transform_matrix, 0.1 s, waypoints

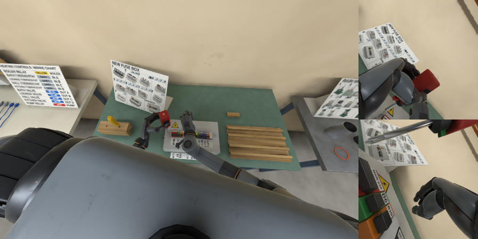R 470 70 955, 75 -7 -66, 57 58 59, 10, tips 17 33 124, 25 60 124, 6 60 125, -13 40 67. L 345 172 1104, 69 -72 0, -72 -69 0, 36, tips 17 -17 123, 26 -69 125, 6 -69 125, -15 -69 121. Base. Head 17 63. Camera 111 19 1626, 44 13 -89, 29 -96 0
right matrix: -0.342 0.569 0.748 0.470 0.813 0.578 -0.067 0.070 -0.471 0.585 -0.660 0.955; gripper: 0.010; thumb: 0.017 0.033 0.124; index: 0.025 0.060 0.124; middle: 0.006 0.060 0.125; ring: -0.013 0.040 0.067
left matrix: 0.001 -0.722 0.692 0.345 0.000 -0.692 -0.722 0.172 1.000 0.001 -0.001 1.104; gripper: 0.036; thumb: 0.017 -0.017 0.123; index: 0.026 -0.069 0.125; middle: 0.006 -0.069 0.125; ring: -0.015 -0.069 0.121
base: 0.000 0.000 0.000
head: 0.298 1.098

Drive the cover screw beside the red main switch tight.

right matrix: -0.342 0.568 0.748 0.470 0.813 0.578 -0.067 0.070 -0.471 0.586 -0.660 0.956; index: 0.024 0.061 0.124; ring: -0.013 0.040 0.066
left matrix: -0.001 -0.715 0.700 0.347 0.002 -0.700 -0.715 0.171 1.000 0.001 0.002 1.096; gripper: 0.021; thumb: 0.021 -0.057 0.110; index: 0.024 -0.048 0.118; middle: 0.006 -0.058 0.121; ring: -0.014 -0.063 0.119
base: 0.000 0.000 -0.001
head: 0.295 1.095
